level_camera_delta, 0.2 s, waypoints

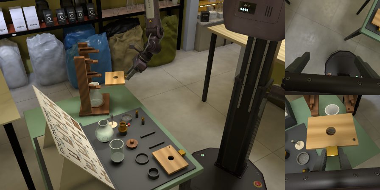R -80 688 1206, -63 77 -7, -11 1 99, 27. L 494 611 745, -22 94 -26, -77 -1 64, 110. Base. Camera 866, 0 56 83, 100 0 0

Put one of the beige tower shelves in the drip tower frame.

R483500503501501501473 L500500500500500500500 B500500500
